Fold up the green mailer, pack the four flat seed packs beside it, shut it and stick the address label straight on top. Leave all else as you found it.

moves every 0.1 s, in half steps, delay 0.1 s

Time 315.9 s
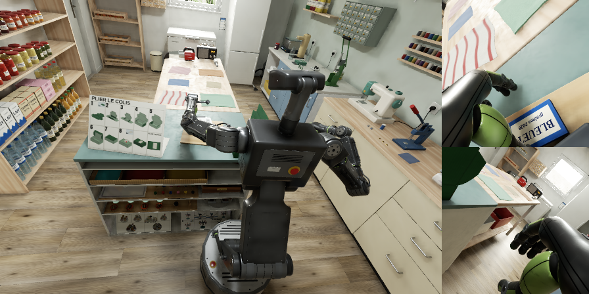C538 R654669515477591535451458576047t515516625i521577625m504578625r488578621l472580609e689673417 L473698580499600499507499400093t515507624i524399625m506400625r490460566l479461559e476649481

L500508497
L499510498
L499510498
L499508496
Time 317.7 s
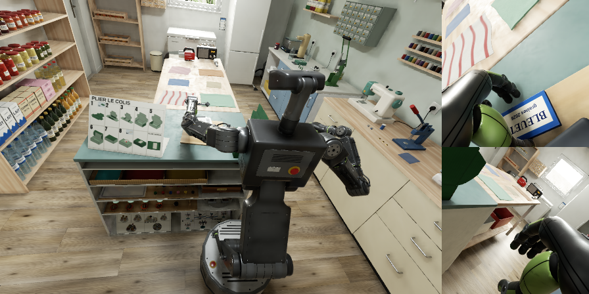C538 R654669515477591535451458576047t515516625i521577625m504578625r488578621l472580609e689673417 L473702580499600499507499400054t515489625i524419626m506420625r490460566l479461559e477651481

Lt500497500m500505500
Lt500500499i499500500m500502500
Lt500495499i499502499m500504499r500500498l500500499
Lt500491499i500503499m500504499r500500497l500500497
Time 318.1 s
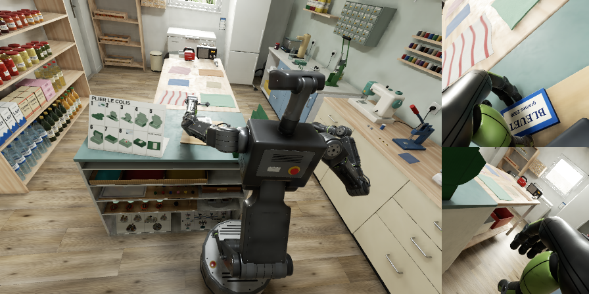C538 R654669515477591535451458576047t515516625i521577625m504578625r488578621l472580609e689673417 L473702580499600499507499400050t515488624i523423626m506422626r490460566l479461559e477651481

hold
Lt500489499i500505500m500506499r500500497l501500498
Lm500507499r500500497l501499498
Li499506500l501499498
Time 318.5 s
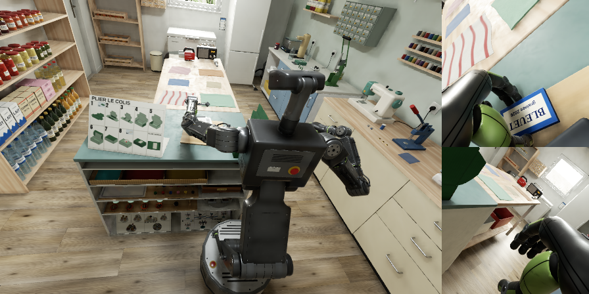C538 R654669515477591535451458576047t515516625i521577625m504578625r488578621l472580609e689673417 L473702580499600499507499400048t515486624i524424625m506422625r490460562l479460556e477651481

Lr500500497l500500498
L499490498i500505499l500500498
L500474500r500499497l500500498
L500456500
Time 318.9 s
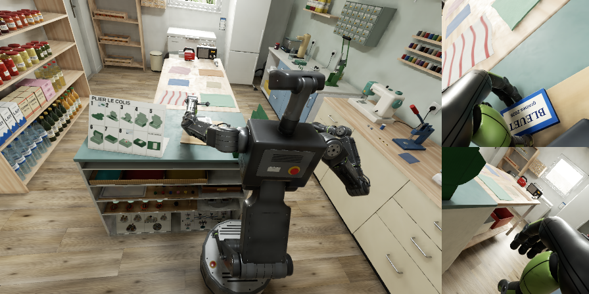C538 R654669515477591535451458576047t515516625i521577625m504578625r488578621l472580609e689673417 L473699580499600499507499400048t515487624i524425625m506423626r490460559l479460553e477650481

L500440500r500499498l500499498
L507436499499504498500
L518442500499512498500
L533450498500520500500r500499499
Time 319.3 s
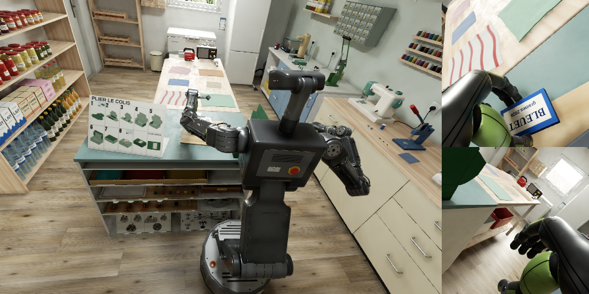C538 R654669515477591535451458576047t515516625i521577625m504578625r488578621l472580609e689673417 L474687580500600498503498400048t515487624i524425625m506423626r490459557l478459551e476645482

L551456496500524500500e497484505
L560462491500526500500
L562468484500526500500t501489499r500498499l500499500
L560476478500526500500
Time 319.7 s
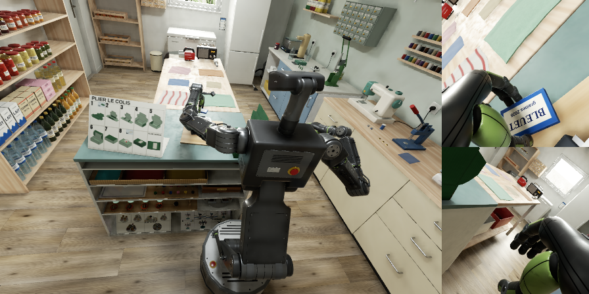C538 R654669515477591535451458576047t515516625i521577625m504578625r488578621l472580609e689673418 L487679579499600499484499401048t515487624i524425625m506423626r490458556l478459551e475643482

L552486471499526498500
L545490469499526498500
L542492466500526500500
L544492465500526500500
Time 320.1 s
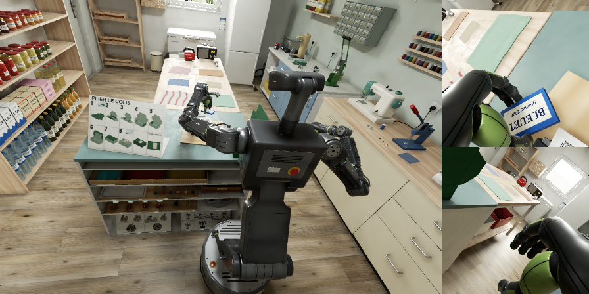C538 R654669515477591535450458576047t515516625i521577625m504578625r488578621l472580609e689673418 L497677574499600499466498406048t515487624i524425625m506423626r490457556l478458551e474645481

L545496464499526498500
L545496464499528498500
L541496462499528498500
L540496461499526498500
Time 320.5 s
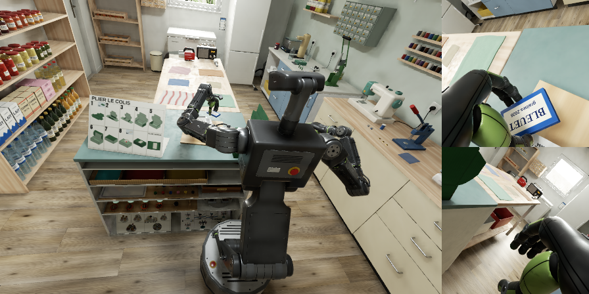C538 R655669515477591535451458576047t515516625i521577625m504578625r488578621l472580609e689673418 L507676566498600499448498415048t515487624i524425625m506423626r490457556l478458551e472647479

L541494462500526500500
L542494459500526500500
L545496457499526498500
L545496457499526498500
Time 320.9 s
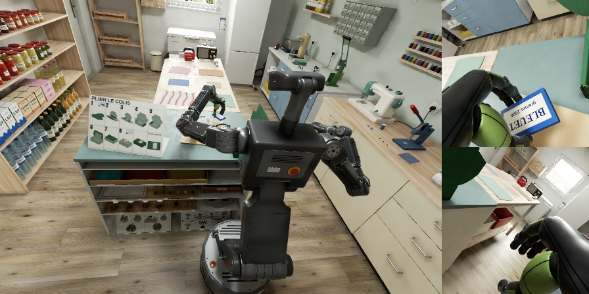C538 R655669515477591535451458576047t515516625i521577625m504578625r488578621l472580609e689673418 L516675558498600499432498427048t515487624i524425625m506423626r490457556l478458551e471649477

L545496457500528500500
L545498457500526500500
L548498454499524498500
L552498450499524498500
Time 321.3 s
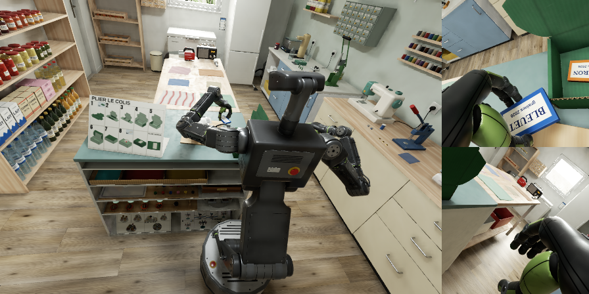C538 R655669515477591535451458576047t515516625i521577625m504578625r488578621l472580609e689673418 L528675547498600499417498444047t515487624i524425625m506424626r490457556l478458551e472652476

L557502446500524500500
L557504443500524500500
L556504442499524498500e504508499
L551504446500522497500
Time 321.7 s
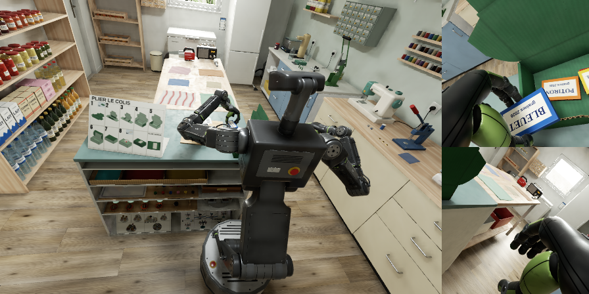C538 R655669515477591535451458576047t515516625i521577625m504578625r488578621l472580609e689673418 L539676537498600500409498458047t515487624i524425625m506424626r490457556l478458551e473654476

L548508454502522499500
L542512466500522500500
L536514480500522500500
L530526492504520499500
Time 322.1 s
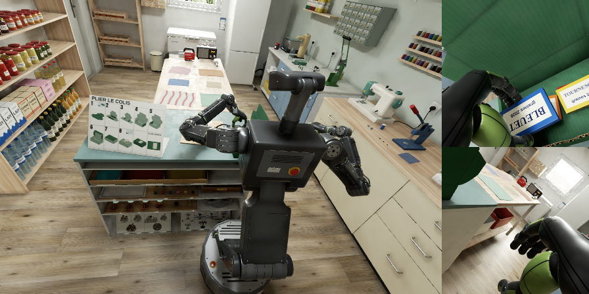C538 R655669515477591535451458576047t515516625i521577625m504578625r488578621l472580609e689673418 L550679528498600501403498476047t515487624i524425625m506424626r490457556l478458551e476657477

L530546501508516501500
L525560505510512502500
L518564506
L510556505504504499500
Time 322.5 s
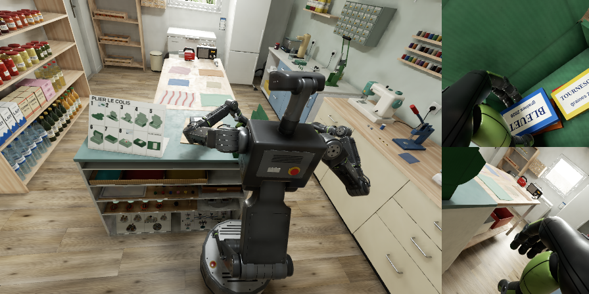C538 R655669515477591535451458576047t515516625i521577625m504578625r488578621l472580609e689673418 L556691530497600506401498485047t515487624i524425625m506424626r490457556l478458551e481662477

L504544502
L500526500
hold
hold
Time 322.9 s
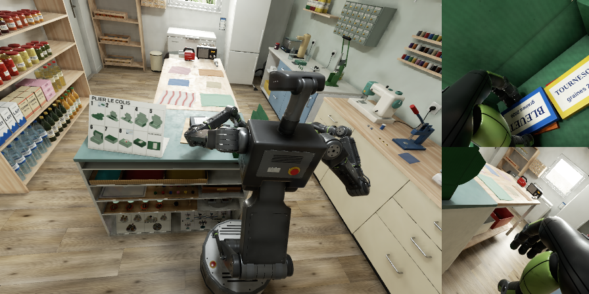C538 R655669515477591535451458576047t515516625i521577625m504578625r488578621l472580609e689673418 L557698530498600507401499486047t515487624i524425625m506424626r490457556l478458551e482665475

hold
hold
L496500498
hold
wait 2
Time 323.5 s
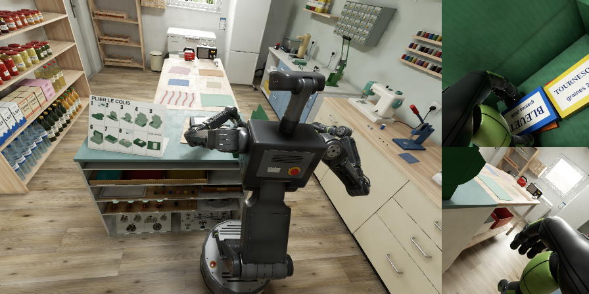C538 R655669515477591535451458576047t515516625i521577625m504578625r488578621l472580609e689673418 L557698530498600507401499486047t516487624i524425625m506424626r490457556l478458551e481665475

L497500500
L497502503
L497502503
L498502501
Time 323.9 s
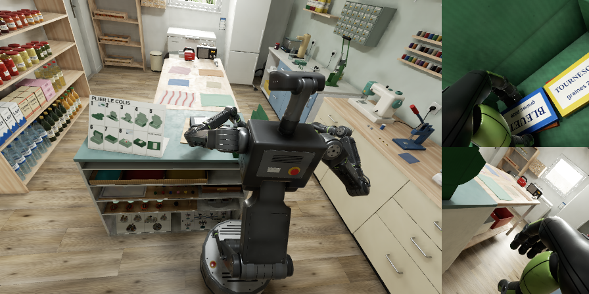C538 R655669515477591535451458576047t515516625i521577625m504578625r488578621l472580609e689673418 L556699531498600507401499486047t515487624i524425625m506424626r490457556l478458551e482665475

L499502498
L499502498
hold
L499500498
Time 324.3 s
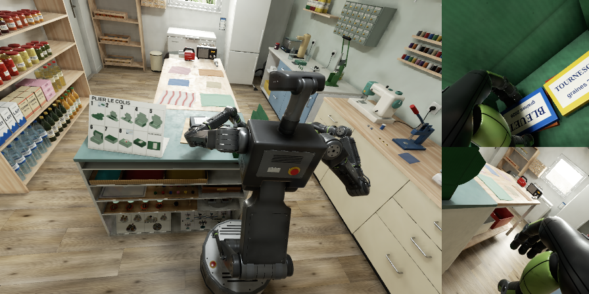C538 R655669515477591535451458576047t515516625i521577625m504578625r488578621l472580609e689673418 L556700531498600507401499486047t515487624i524425625m506424626r490457556l478458551e482665475

hold
hold
Lt500492500i499504500m500504499
Lt500497500i500501500m500501500
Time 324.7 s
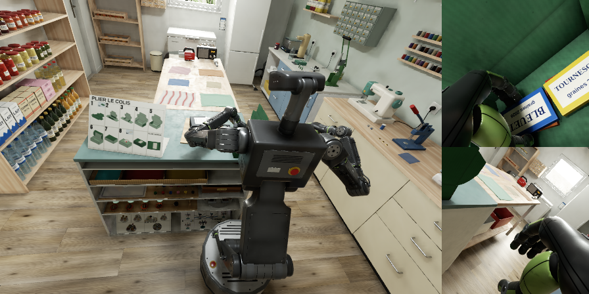C538 R655669515477591535451458576047t515516625i521577625m504578625r488578621l472580609e689673418 L556700531498600507401499486048t515487624i524424625m506424626r490457556l478458551e482665475

Lt500501500i500499500m500499500
Lt500503500i500497500m500497500
Lt500505500i500495500m500495500
Lt500506500i500491500m500491500r500502504l501502503
Lt500502500i500493500m500494500l500501503
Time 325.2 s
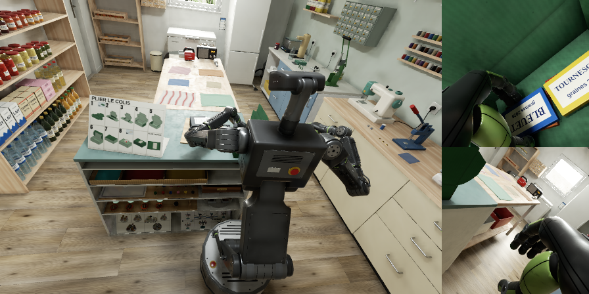C538 R655669515477591535451458576047t515516625i521577625m504578625r488578621l472580609e689673418 L556700531498600507401499486056t515491625i524420625m506419626r490457556l478458551e482665475

Lr500502507l501502505
Lr500501504l500501503
Lr500500504
Lr500500502l500500502
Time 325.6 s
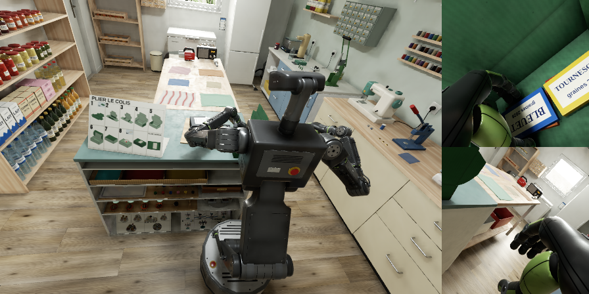C538 R655669515477591535451458576047t515516625i521577625m504578625r488578621l472580609e689673418 L556700531498600507401499486063t515492625i524414625m506415626r490459562l479460556e482665475

Lr500500502
Lr500500502l500500502
L497496497
L497488497r500501501l500501502
L497476497
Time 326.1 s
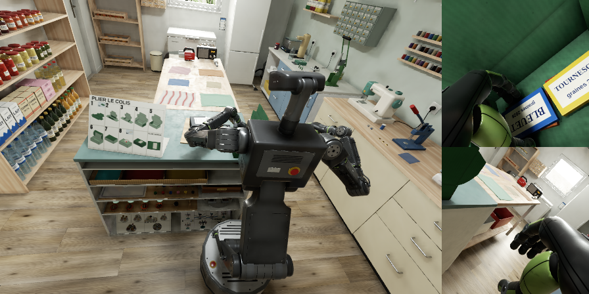C538 R655669515477591535451458576047t515516625i521577625m504578625r488578621l472580609e689673418 L556699531498600507401499486063t515492625i524414625m506415626r490459566l478461559e482665475

L498462494
L495454491
L491452492498498501500
L488454492497496500500
